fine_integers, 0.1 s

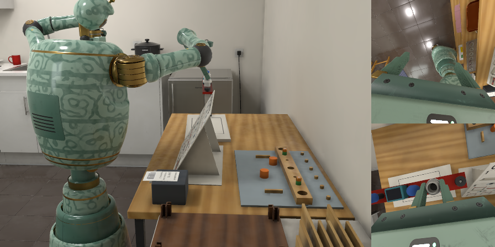R 615 -222 301, 25 -39 -89, -84 -54 0, 31. L 394 295 369, 0 0 -100, 0 -100 0, 110. Base. Camera -954 -1172 609, 79 54 -28, 56 -83 -2
61455,-22219,30111,24962,-13686,6088,3086,39427,29502,36872,31370,11,7,11000,0,0,0

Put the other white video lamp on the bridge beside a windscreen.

61510,-22300,29944,24952,-13690,6128,49,39407,29499,36882,31372,12,10,11000,-17,-10,-1
